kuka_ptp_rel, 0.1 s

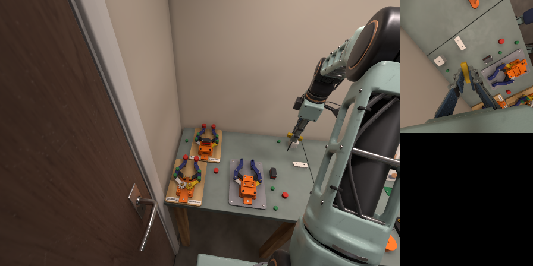R joints 16 40 0 86 0 54 -89, 566 -156 973, 0 0 -100, -95 30 0, 14. Torso joints 400. Base. Camera -1 146 1537, 68 10 -73, 14 -99 0

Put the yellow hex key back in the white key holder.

PTP_REL {A1 1.01, A2 0.48, A3 1.06, A4 -0.85, A5 -0.70, A6 0.03, A7 -3.88}
GRIP(0.0)
